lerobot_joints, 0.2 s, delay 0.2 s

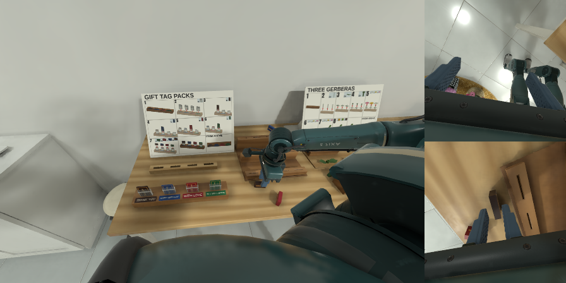R joints 91 91 -118 131 -108 70 -15, 282 -360 48, 0 0 -100, 85 -52 0, 24. L joints 81 84 -71 120 94 -99 36, 352 378 213, 0 0 -100, 0 -100 0, 110. Torso joints 377. Base. Head -28 42. Camera 103 -39 531, 65 -35 -67, -47 -88 0
{"right_j1.pos": 91.2, "right_j2.pos": 90.5, "right_j3.pos": -117.6, "right_j4.pos": 130.8, "right_j5.pos": -108.0, "right_j6.pos": 70.3, "right_j7.pos": -15.1, "right_grip.pos": 22, "left_j1.pos": 80.8, "left_j2.pos": 84.3, "left_j3.pos": -70.5, "left_j4.pos": 120.0, "left_j5.pos": 94.4, "left_j6.pos": -99.2, "left_j7.pos": 35.8, "left_grip.pos": 100, "t1.pos": 376.9, "forward.pos": 0.0, "left.pos": 0.0, "turn_left.pos": 0.0, "pan.pos": -28.1, "tilt.pos": 42.1}

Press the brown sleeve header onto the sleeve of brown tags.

{"right_j1.pos": 88.5, "right_j2.pos": 88.2, "right_j3.pos": -119.2, "right_j4.pos": 128.8, "right_j5.pos": -110.5, "right_j6.pos": 66.6, "right_j7.pos": -13.6, "right_grip.pos": 22, "left_j1.pos": 80.8, "left_j2.pos": 84.3, "left_j3.pos": -70.5, "left_j4.pos": 120.0, "left_j5.pos": 94.4, "left_j6.pos": -99.2, "left_j7.pos": 35.8, "left_grip.pos": 100, "t1.pos": 376.9, "forward.pos": -0.1, "left.pos": 0.0, "turn_left.pos": 0.0, "pan.pos": -28.1, "tilt.pos": 42.1}
